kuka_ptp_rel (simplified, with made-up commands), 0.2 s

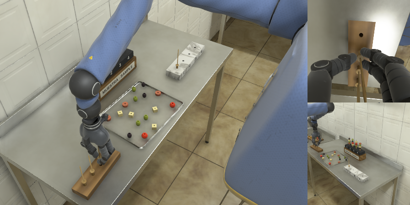R joints 94 -2 -115 97 -65 0 2, 618 206 82, 0 0 -100, -99 -12 0, 6, tips 0 -16 176, 15 12 178, -15 13 178. Torso joints 853. Base. Camera 46 667 1070, 41 -58 -71, -82 -58 0

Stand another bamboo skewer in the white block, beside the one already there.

PTP_REL {A1 1.79, A2 3.02, A3 0.67, A4 3.32, A5 -0.58, A6 0.54, A7 0.06}
GRIP(0.0)
SET_torso({t1 1.0})
